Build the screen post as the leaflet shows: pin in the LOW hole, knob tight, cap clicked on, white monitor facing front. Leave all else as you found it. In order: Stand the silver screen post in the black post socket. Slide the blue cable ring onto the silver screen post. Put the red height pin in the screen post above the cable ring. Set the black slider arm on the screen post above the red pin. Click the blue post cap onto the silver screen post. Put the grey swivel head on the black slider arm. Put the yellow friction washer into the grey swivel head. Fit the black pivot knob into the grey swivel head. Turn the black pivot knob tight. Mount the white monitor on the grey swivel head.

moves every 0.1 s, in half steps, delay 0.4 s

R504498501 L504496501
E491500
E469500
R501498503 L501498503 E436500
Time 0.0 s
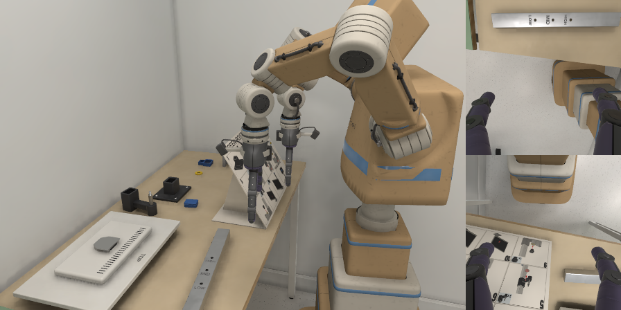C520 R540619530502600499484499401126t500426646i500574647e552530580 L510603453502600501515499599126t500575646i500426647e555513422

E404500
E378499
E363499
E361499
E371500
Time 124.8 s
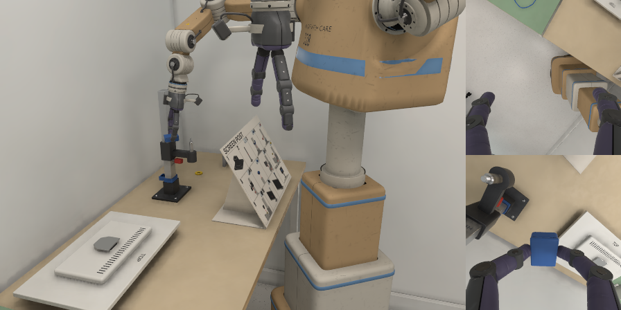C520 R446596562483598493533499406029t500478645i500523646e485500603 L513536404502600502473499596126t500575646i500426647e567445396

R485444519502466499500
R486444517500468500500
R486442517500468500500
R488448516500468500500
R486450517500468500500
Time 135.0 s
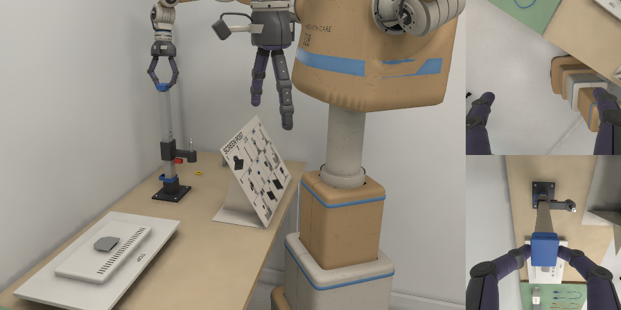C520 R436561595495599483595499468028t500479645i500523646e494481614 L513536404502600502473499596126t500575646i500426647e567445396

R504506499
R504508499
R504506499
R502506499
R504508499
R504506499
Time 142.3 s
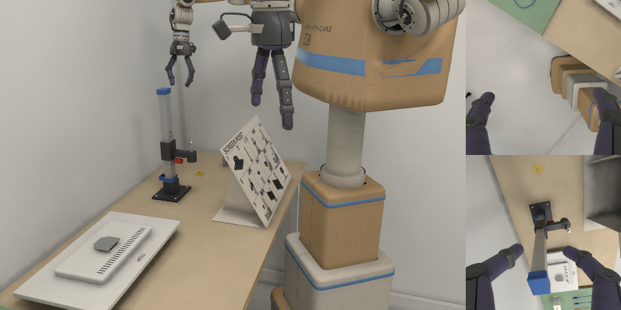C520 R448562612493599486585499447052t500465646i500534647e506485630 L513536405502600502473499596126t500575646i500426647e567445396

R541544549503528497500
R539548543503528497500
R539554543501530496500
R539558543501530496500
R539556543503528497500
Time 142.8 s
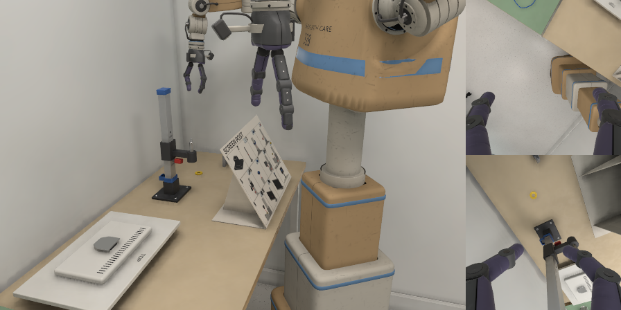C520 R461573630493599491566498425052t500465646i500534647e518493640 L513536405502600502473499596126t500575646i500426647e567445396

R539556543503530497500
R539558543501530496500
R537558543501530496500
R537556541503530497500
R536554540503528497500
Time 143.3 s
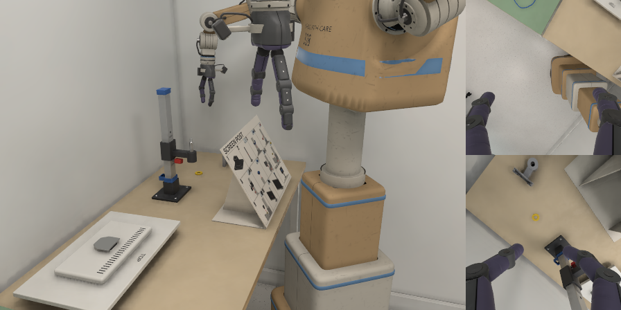C520 R471589642495600494544497410052t500465646i500534647e525499643 L513536405502600502473499596126t500575646i500426647e567445396

R538554539501528498500
R539554541501530498500e493522496 Le498500501
R537552541503528497500
R536552540503528497500
R531546535501526498500
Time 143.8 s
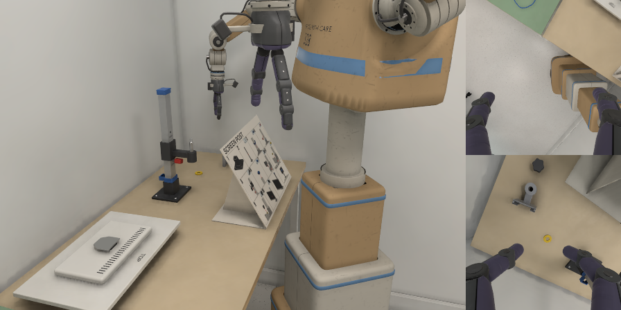C520 R480604653498600496519497402052t500465646i500534647e525502643 L513536405502600502473499596126t500575646i500426647e567445396

R527534528501520498500
R523526522502514499500
R516516512502510499500
R512508505502506499500
hold
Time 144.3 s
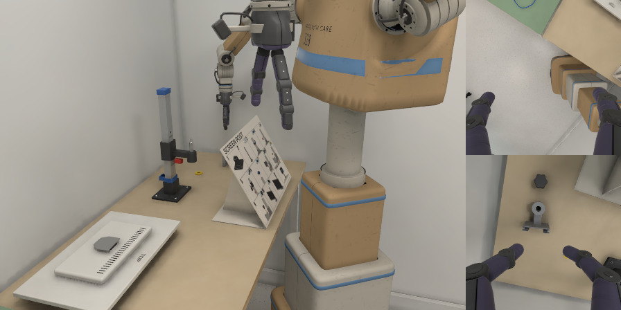C520 R489619663501600497493498400052t500465646i500534647e521509641 L513536405502600502473499596126t500575646i500426647e567445396

R502498501
hold
hold
R503498497 L504500499
R503506497e504518501 L504508499e496510501
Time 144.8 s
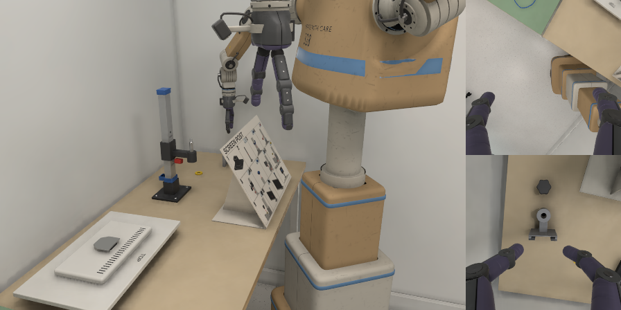C520 R492624667502600498484499401052t500465646i500534647e520512640 L513536405502600502473499596126t500575646i500426647e567445396

R503522497e507536502 L504522499e496524501
R504536501e506550500 L504536499e496538501
R502544499e501558498 L504546499e494544500
R502548499e501560496 L503550497e493546498
R501542498e501554498 L503546497e496544499
R501536498e502546499 L504538499e496542501
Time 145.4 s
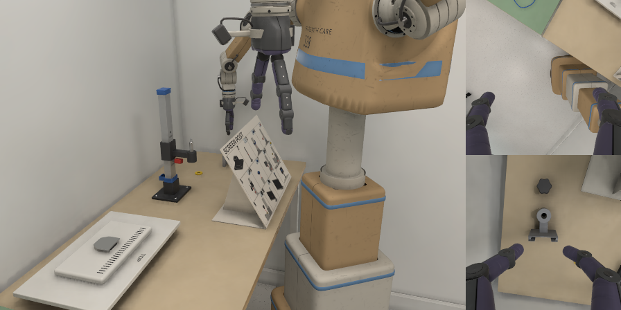C520 R492626667502600499484499401052t500465646i500534647e521516640 L513538405502600502473499596126t500575646i500426647e567448396

R504536499e502546499 L504536499e496540501
R504536499e502546499 L504536499e496538501
R503532497e504542501 L503532497e497538503
R501516498e507530504 L501520498e500530506
hold
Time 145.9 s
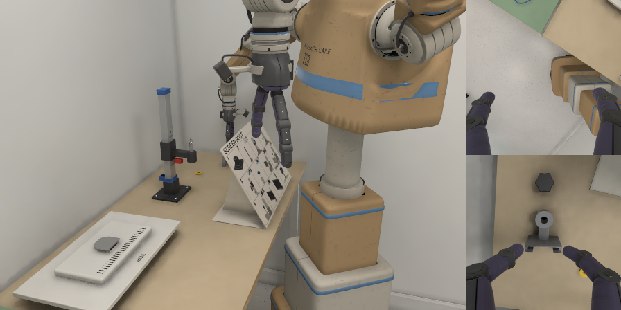C520 R492640667502600499484499401052t500465646i500534647e522531640 L513552405502600502473499596126t500575646i500426647e566460395

L504498499
hold
hold
hold
R501502498t500503499i500495499
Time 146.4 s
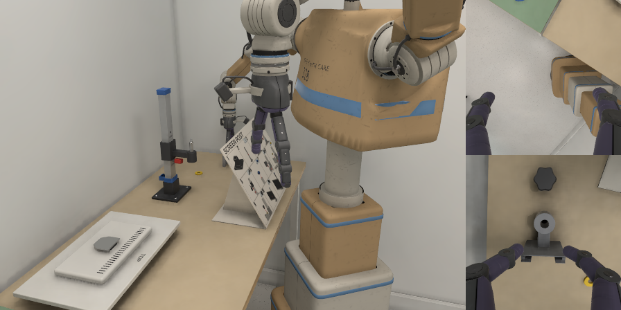C520 R492647667502600499484499401052t500465646i500534647e524539641 L513559405502600502474499596126t500575646i500426647e567468396

R501508498t500514497i500480495
R502518499t500505499i500492499
R501526498t500516496i500478493
R499528498t500495502i500509503
R499528498i500511503
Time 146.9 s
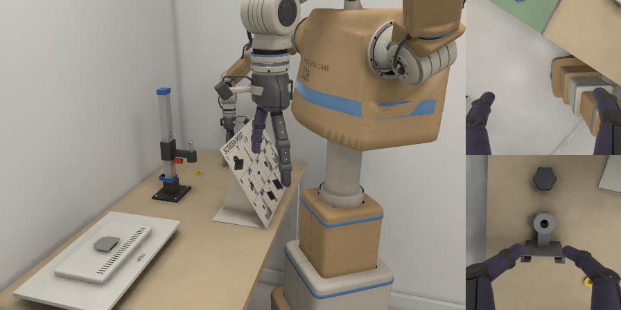C520 R492648667502600498484499401047t500468646i500531646e523540640 L513559405502600502473499596126t500575646i500426647e567468396

R499530498
R501530498
R501520498
R501510498
R502502499
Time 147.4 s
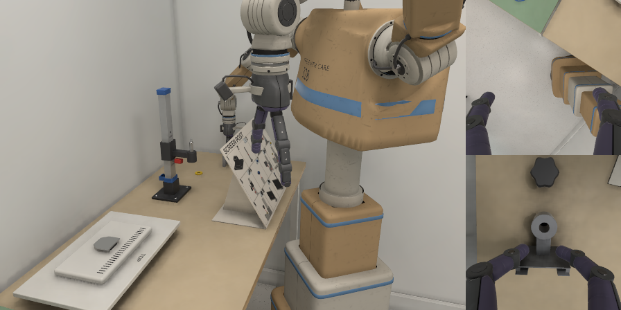C520 R492656667502600498484498401039t500471646i500526646e520548636 L513559405502600502473499596126t500575646i500426647e567468396

hold
hold
Rt500505500i500495500
hold
R503496497t500505500i500495500
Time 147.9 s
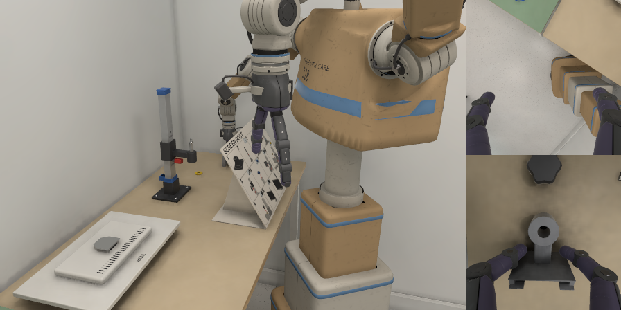C520 R491660666502600498484499401043t500470646i500529647e517556630 L513559405502600502473499596126t500575646i500426647e567468396

Rt500506500i500495500
Rt500505500i500495500
Rt500506500i500495500
Rt500505500i500495500
Rt500505500i500495500
Rt500500499i500495500
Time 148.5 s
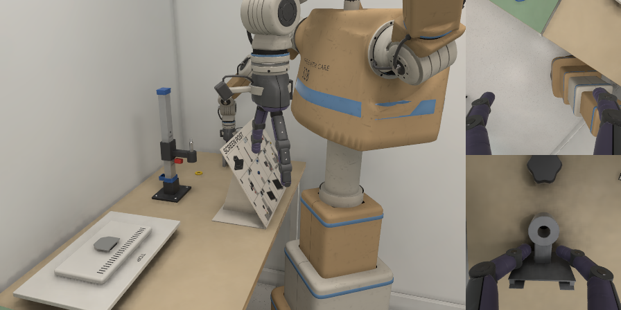C520 R491660667502600499484499401031t500476646i500524647e517556630 L513559405502600502473499596126t500575646i500426647e567468396

Rt500506497i500492497
Rt500519492i500475488
Rt500530485i500461476
Rt500532482i500458472
Ri500457471
hold
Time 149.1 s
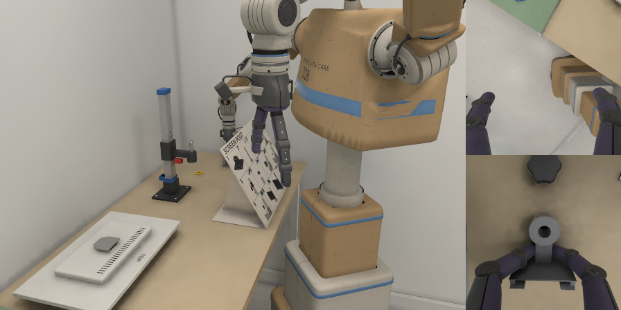C520 R491660666502600498484499401019t500482646i500517647e517556630 L513559405502600502473499596126t500575646i500426647e567468396

hold
R506490498500502500500t500530483
R505480496
R503468497500498500500
R499456496500494500500
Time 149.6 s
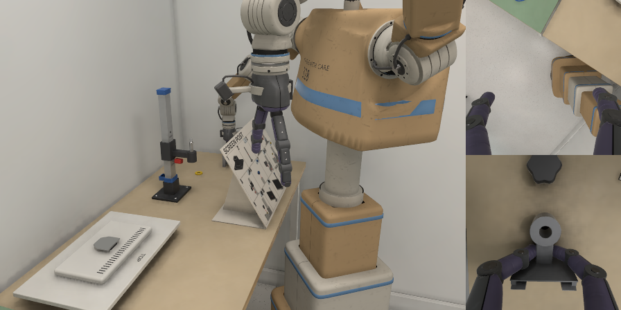C520 R491661666502600498484499401015t500485645i500517646e517556630 L513559405502600502473499596126t500575646i500426647e567468396

R497452490500488500500
R496454485500482500500
R494464479500476500500
R493474475500470500500
R490482472498466501500
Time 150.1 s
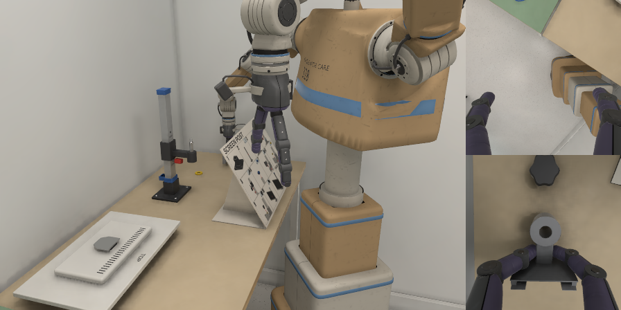C520 R491655666502600499485499401015t500485645i500517646e520548635 L513559405502600502473499596126t500575646i500426647e567468396

R489486468498464501500
R491486467500464500500
R491486469500464500500
R491486469498464501500
R491486469500464500500
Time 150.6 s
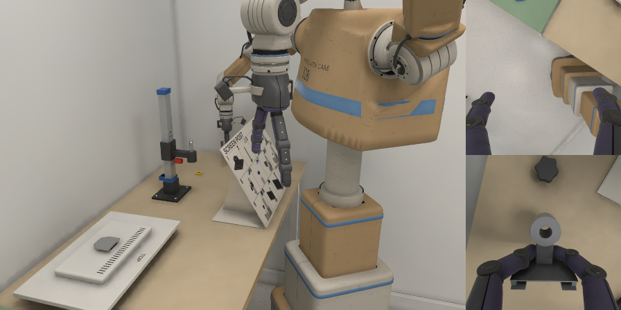C520 R489647661502600500510499401015t500485645i500517646e523539640 L513559405502600502473499596126t500575646i500426647e567468396

R489486470500464500500
R491486469500462500500
R491486469500462500500
R489486470500464500500
R491486467498466501500
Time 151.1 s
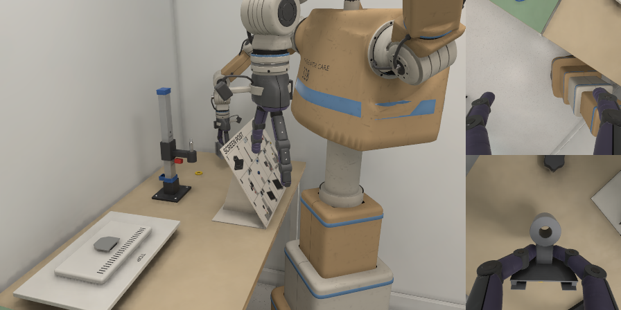C520 R485645653502600500543499410015t500485645i500517646e522536640 L513559405502600502473499596126t500575646i500426647e567468396

R491486469500466500500
R492484471500464500500
R489482470500462500500
R489482470500462500500
R491482469500464500500
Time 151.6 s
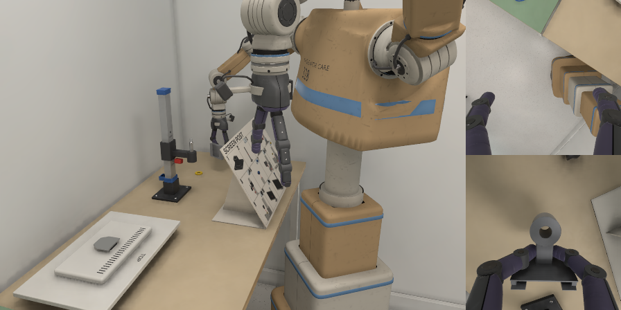C520 R482642646502600501570499428015t500485645i500517646e521535640 L513559405502600502473499596126t500575646i500426647e567468396

R494480471500466500500
R496476470500464500500
R496472470498464501500
R496472472500464500500
R498472471500464500500
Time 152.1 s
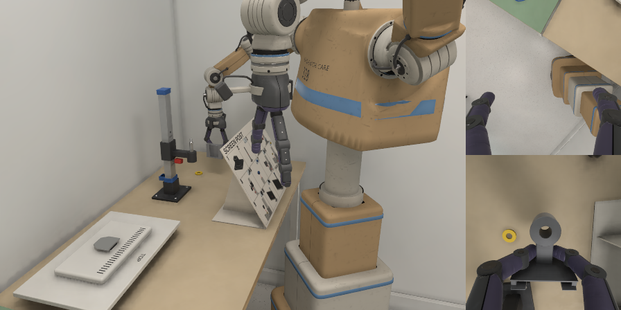C520 R478638637502600501591499459015t500485645i500517646e520534640 L513559405502600502473499596126t500575646i500426647e567468396

R499472469500464500500
R496472470500464500500
R495472468500464500500
R495472468500464500500
R496472470500464500500
